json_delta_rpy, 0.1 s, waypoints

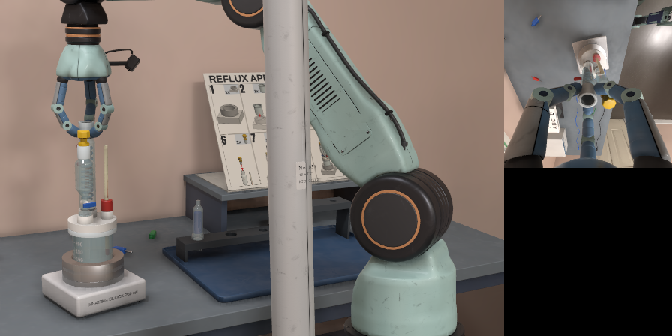R 470 313 1194, 0 -1 -100, -89 46 0, 21, tips 0 -19 146, 16 9 145, -15 9 145. Base. Camera -776 640 1403, 86 -46 -21, -46 -89 3

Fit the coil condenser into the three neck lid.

{"arm": {"position": {"x": 0.2, "y": 0.2, "z": -4.2}, "rotation": {"roll": 0.5, "pitch": 0.0, "yaw": 0.0}, "grip": 0.05, "thumb": {"thumb_x": 0.0, "thumb_y": 9.9, "thumb_z": -4.5}, "index": {"index_x": -13.9, "index_y": -6.9, "index_z": -7.0}, "middle": {"middle_x": 13.8, "middle_y": -6.5, "middle_z": -7.7}}, "base": {"forward": 0.0, "left": -0.2, "turn_left": 0.0}}
